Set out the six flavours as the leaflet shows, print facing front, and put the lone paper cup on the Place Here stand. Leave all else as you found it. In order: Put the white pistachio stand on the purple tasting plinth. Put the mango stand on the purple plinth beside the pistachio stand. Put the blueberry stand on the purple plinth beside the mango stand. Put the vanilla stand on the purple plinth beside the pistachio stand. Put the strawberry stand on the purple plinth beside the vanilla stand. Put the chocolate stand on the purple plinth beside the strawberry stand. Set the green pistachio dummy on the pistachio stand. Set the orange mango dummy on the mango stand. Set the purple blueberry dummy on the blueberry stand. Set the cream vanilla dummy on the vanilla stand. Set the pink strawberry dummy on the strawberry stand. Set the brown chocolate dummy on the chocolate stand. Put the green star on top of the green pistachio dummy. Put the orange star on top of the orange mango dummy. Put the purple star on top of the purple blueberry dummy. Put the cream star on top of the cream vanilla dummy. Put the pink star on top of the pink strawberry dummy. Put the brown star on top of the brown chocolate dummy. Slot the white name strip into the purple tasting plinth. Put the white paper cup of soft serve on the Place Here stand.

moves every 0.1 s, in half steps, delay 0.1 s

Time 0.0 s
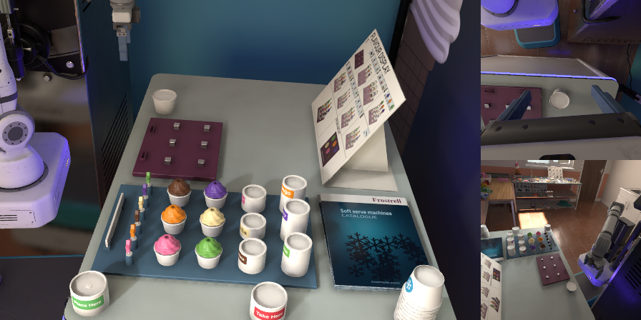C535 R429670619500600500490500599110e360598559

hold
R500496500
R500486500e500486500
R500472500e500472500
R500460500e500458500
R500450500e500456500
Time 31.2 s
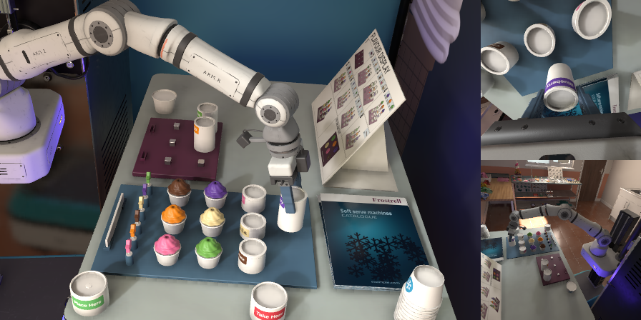C535 R539688487525597493529500596055e441609526

R426460581500490500500
R421472586501490502500
R422484587501488502500
R421490586501488502500
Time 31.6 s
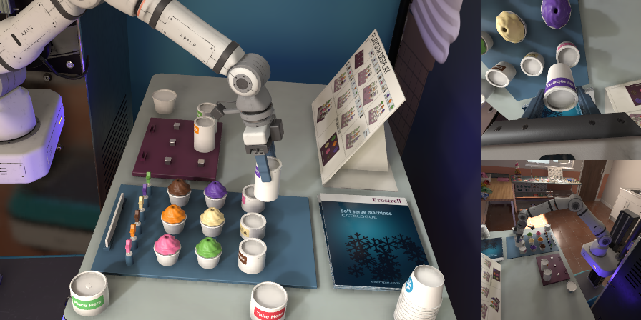C535 R524682504526596495521500598055e428589536

R420494587501488502500
R418498588501490502500
R420504588500488500500
R420508588500488500500
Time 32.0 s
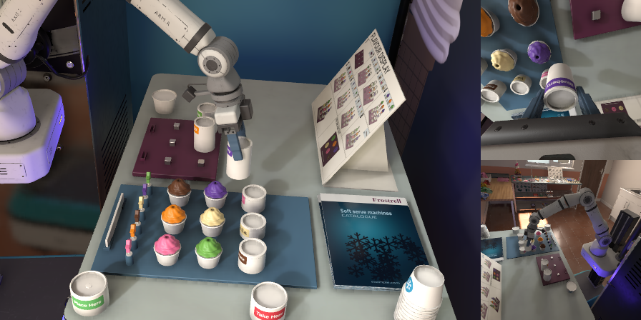C535 R508682522526596497513500599055e415578545

R421514586501488502500
R425518584501490502500
R436524571501492502500
R449526557500492500500
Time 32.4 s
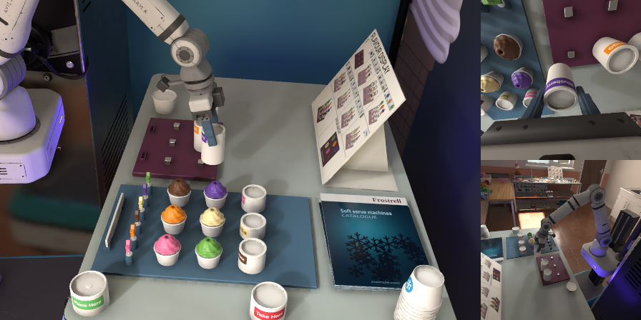C535 R493686538526597498506500600055e406571552

R469526535
R484522517
R494512506
hold
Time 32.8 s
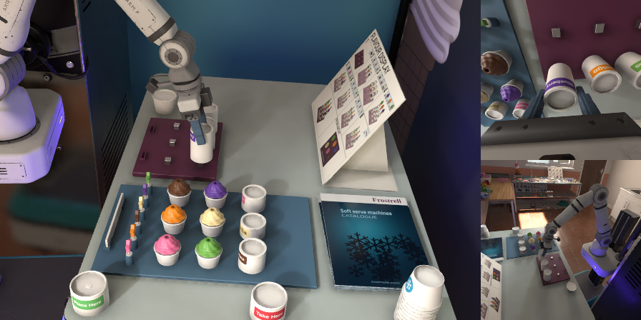C535 R488690543526597499504500600055e405571553

hold
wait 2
R500502500
R502506499
R502508499
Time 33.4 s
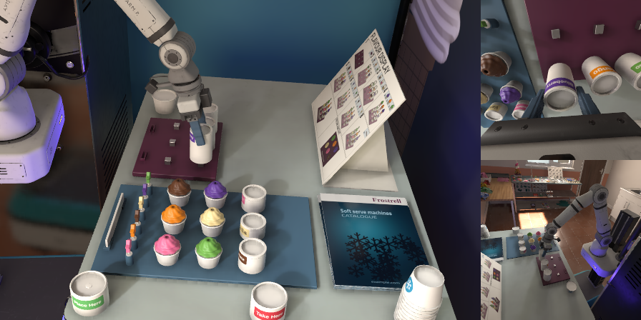C535 R488691543526597499504500600055e406571553

R502508499
R500508500
R500510500500498500500
R500510500
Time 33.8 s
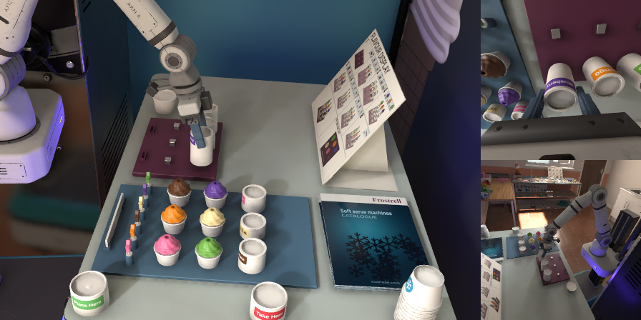C535 R489693543526597499504500600055e407572553

R500510500
R500508500
R500512500
R500516500
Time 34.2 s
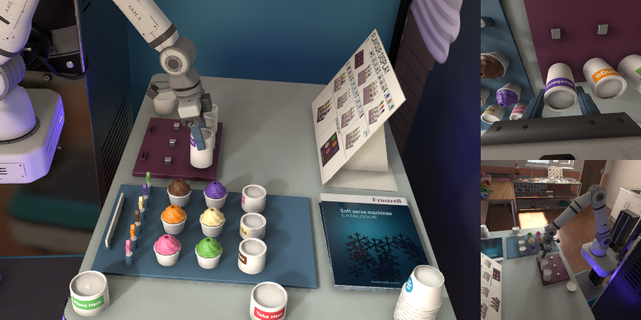C535 R489694543526597499503500600055e408572553

R500520500
R500522500
hold
hold
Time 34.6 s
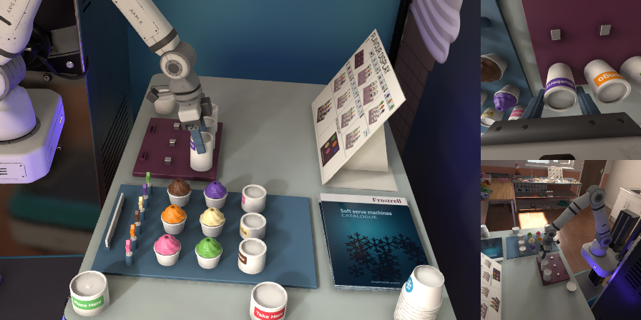C535 R489696543526597499503500600056e409573553

R500498500
hold
hold
hold
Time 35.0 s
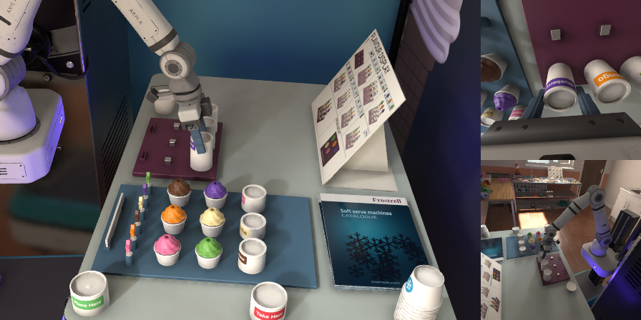C535 R489696543526597499503500600055e409573553

R500500500500500500512
hold
hold
hold
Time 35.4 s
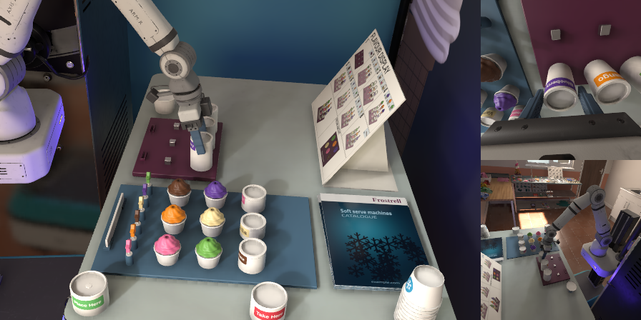C535 R489696543526597499503500600067e409573553

R500496500
R500488500
R499476498
R501458497
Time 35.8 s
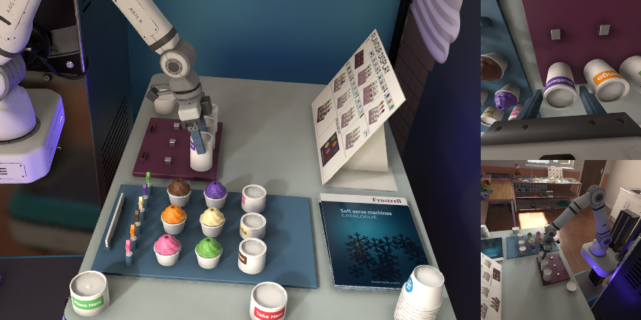C535 R489694543526597499503500600067e408572553

R505446488
R516448471500498500500
R528462446500494500507
R542480423500492500500
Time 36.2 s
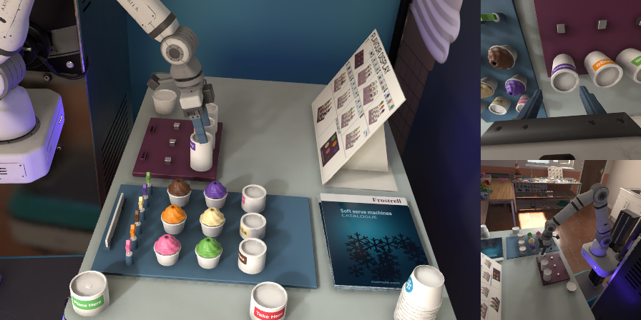C535 R492684538526597500501500600067e404571551

R548494408500492500500
R552504403500490500500
R552512403500490500500
R551518404500490500500
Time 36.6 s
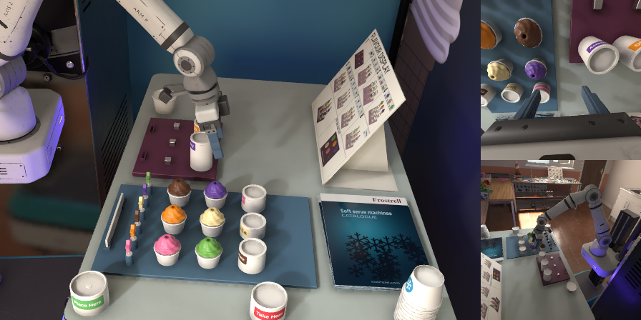C535 R502684519526597502494499600074e413577542

R551524404500490500500
R551528404499490498500
R549532405499492498500
R546536409497492499500
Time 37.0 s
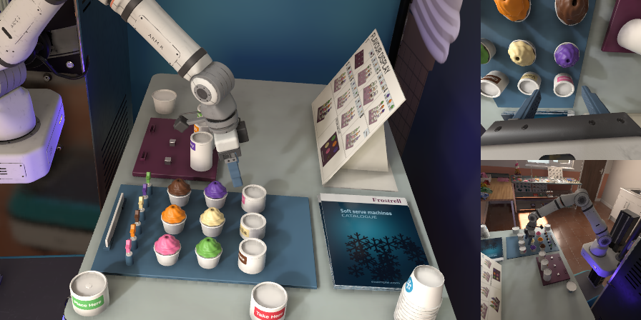C535 R512690499525597504488499599074e423587531

R544538417497492499500
R536540433499494498500
R525536450500496500500
R515528469
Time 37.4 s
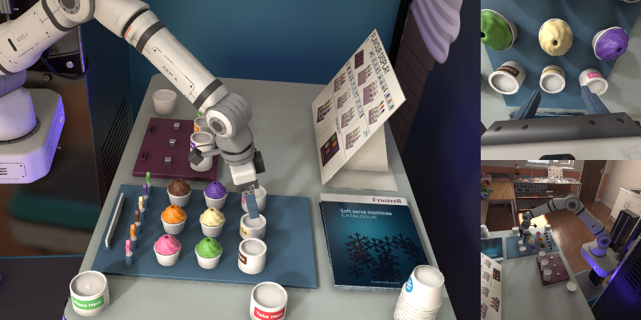C535 R519698485525597505483500599074e431599522

R509518486499498498500
hold
R498502501
hold
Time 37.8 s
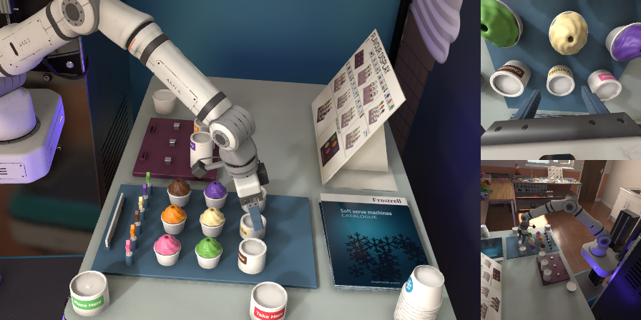C535 R520700483526597505482500598074e432602521

R500500500
hold
R500506500
R500518500
R502532499
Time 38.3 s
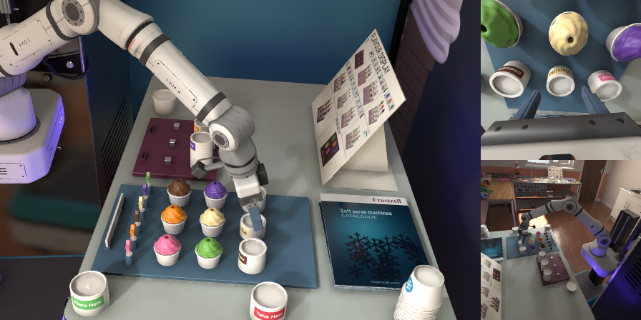C535 R520702483526597505482500598074e433602520

R503542501
R501540502
R500530500
R500514500
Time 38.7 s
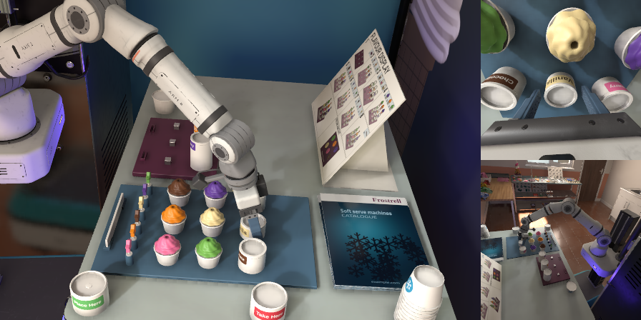C535 R520709483526597505482500598074e435606519

R500506500
R500500500
R500500500500500500474
hold
hold
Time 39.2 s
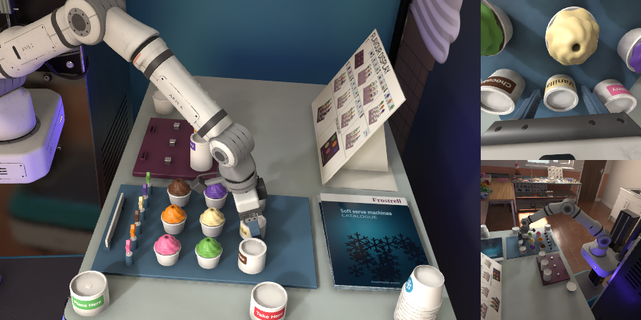C535 R521710483526597505482500598074e435606519

hold
hold
hold
hold
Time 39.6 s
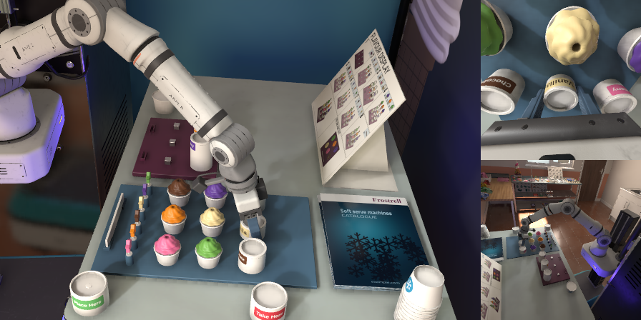C535 R521710483526597505482500598055e435606519

hold
R498488501500500500490
R498476501
R494456510
R487442523501502502500
R477430546
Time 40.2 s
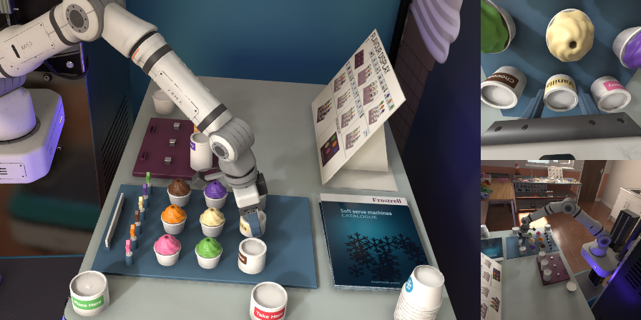C535 R520704485526597505482500598055e432601521

R465430566500504500500
R456438583500506500500
R454448591500506500500
R452460596501506502500
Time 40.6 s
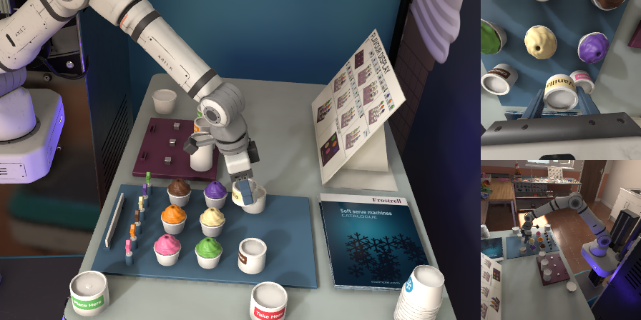C535 R513691498526597503486500599055e423587532

R449466600501506502500
R448472601
R448476601500504500500
R448482601500506500500
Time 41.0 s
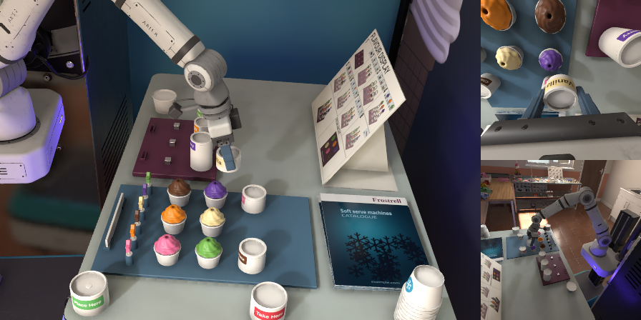C535 R503685519526597502489500599055e413576543

R449486603501506502500
R447490604503506501500
R449492603503506501500
R447498604501506502500
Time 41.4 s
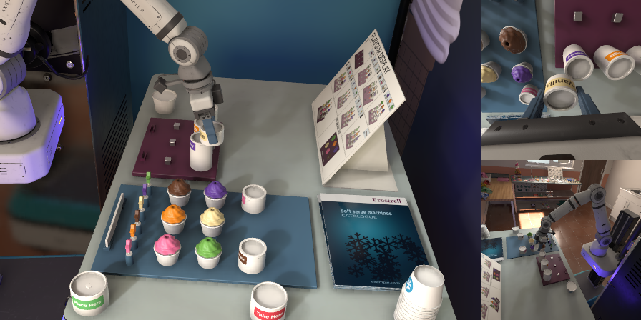C535 R492682539526597502494500600055e403570553

R447502604500506500500
R449508603500506500500
R448510601501506502500
R448518601501506502500
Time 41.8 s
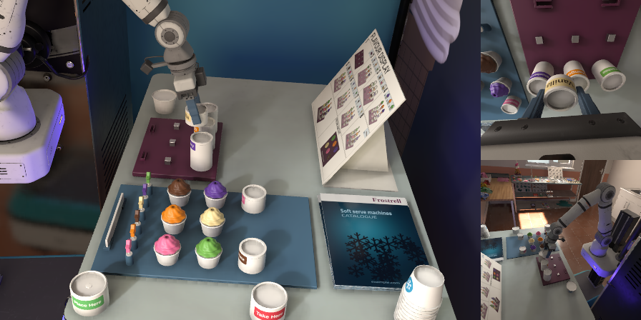C535 R482683560526597500498501600055e395566561

R449528600
R453540594502504499500
R459552584502504499500
R469562560501504502500
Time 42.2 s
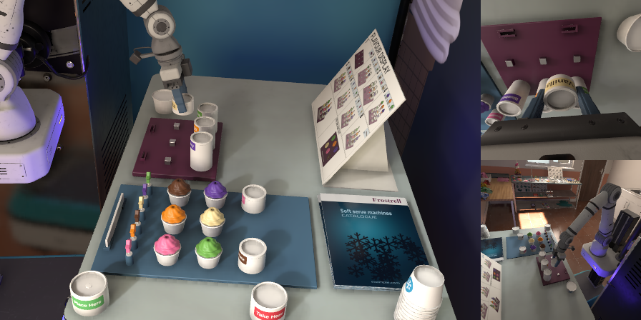C535 R472690580526597499502500600055e394566568

R481564536501502502500
R491552514
R496534505
R498514501
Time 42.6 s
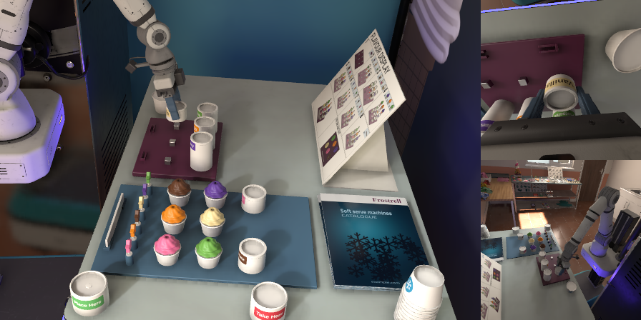C535 R469701586526597499503500600055e402570572

R500504500
hold
hold
R500500500
R502504499
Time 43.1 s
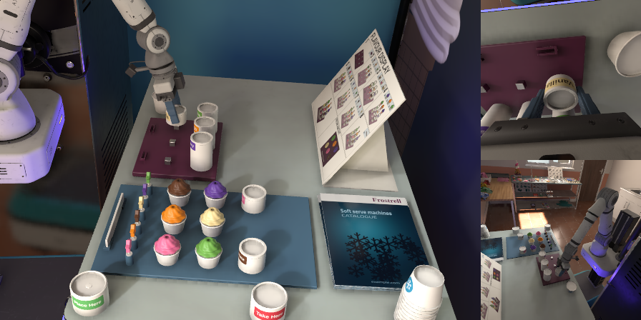C535 R469702587526597499503500600055e402570572

R502508499
R502512499
R502512499
R502512499
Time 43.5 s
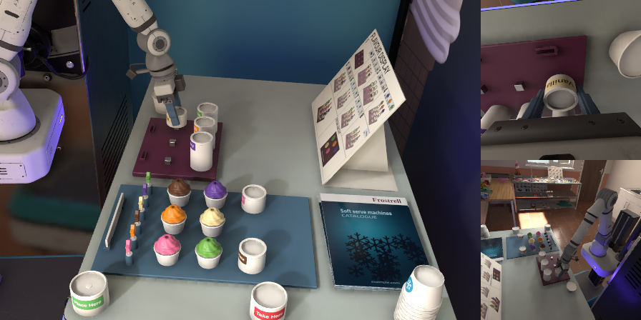C535 R469705586526597499503500600055e404571572

R500510500
R498510501
R498512501
R499516498
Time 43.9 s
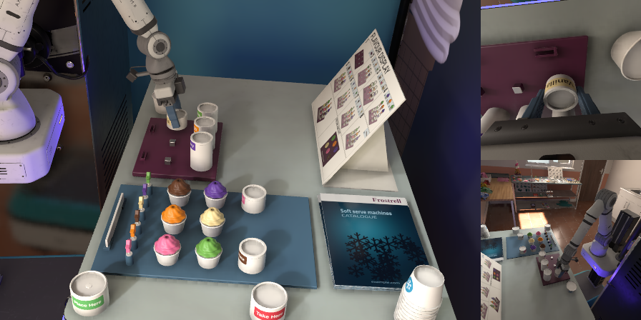C535 R469707587526597499503500600055e406572573

R502512499
R499506498
hold
hold
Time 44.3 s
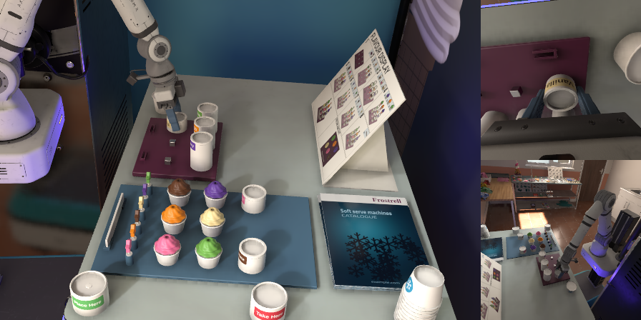C535 R469708587526597499503500600055e407573573

R499502498500500500512
hold
hold
hold
hold
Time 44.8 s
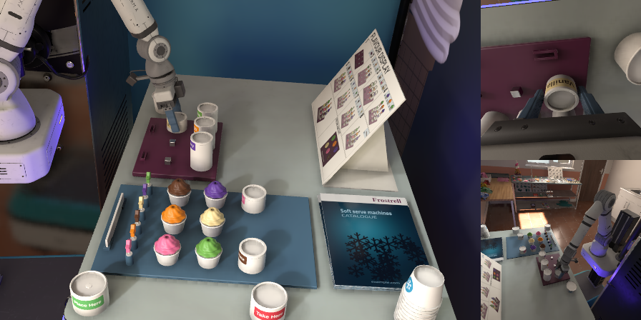C535 R469709586526597499503500600067e407573573

hold
R501494502
R501484502
R500466500
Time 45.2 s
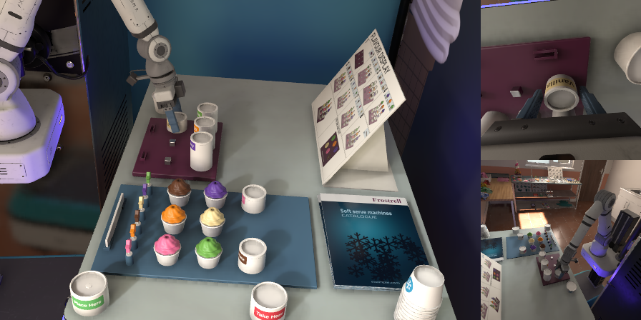C535 R469707587526597499503500600067e406572573

R501446497
R509430486500502500500
R521422468500504500500
R536430444500508500500
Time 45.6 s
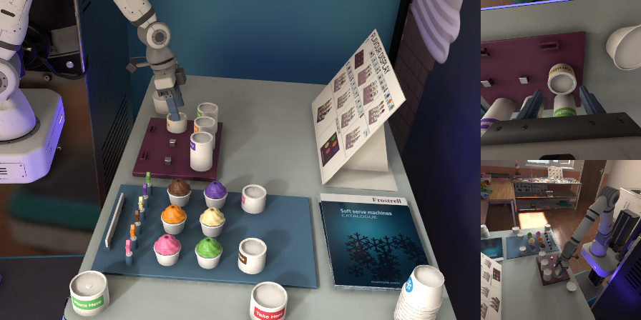C535 R471694584526597499505500600067e397567569

R550444425500510500500
R559462411498512501507
R562476405498512501500
R563488402500512500500
